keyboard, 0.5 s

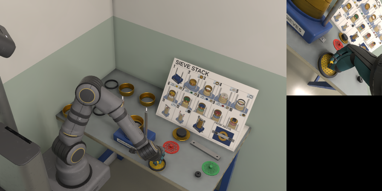R 76 1189 941, 0 100 0, 56 0 83, 5, tips 13 28 104, 17 48 105, 4 44 106. Base. Camera 1207, 1 65 76, 100 -1 0

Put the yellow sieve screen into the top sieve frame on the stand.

> r20 w1 x5
